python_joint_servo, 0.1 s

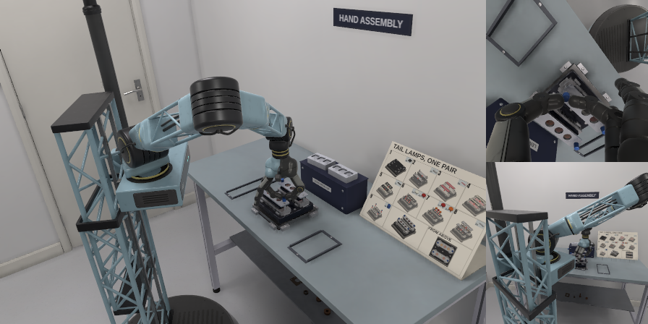R joints 56 62 73 134 -79 59 -93, 518 16 112, 0 0 -100, -96 29 0, 6, tips 0 -17 158, 30 95 176, 0 13 160, -30 95 176. Torso joints 603. Base. Camera 405 -1268 936, -1 89 -46, 99 -4 -10
arm.servo_j([0.978, 1.079, 1.275, 2.337, -1.384, 1.032, -1.616])
arm.gripper.move(0.006)
arm.move_thumb(0.000, -0.017, 0.158)
arm.move_index(0.030, 0.095, 0.176)
arm.move_middle(0.000, 0.013, 0.160)
arm.move_ring(-0.030, 0.095, 0.176)
torso.move(0.603)
base.move(0.000, 0.000, 0.000)

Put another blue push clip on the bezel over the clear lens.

arm.servo_j([0.972, 1.081, 1.268, 2.336, -1.391, 1.028, -1.611])
arm.gripper.move(0.000)
arm.move_thumb(0.000, -0.013, 0.156)
arm.move_middle(0.000, 0.007, 0.157)
arm.move_ring(-0.030, 0.094, 0.177)
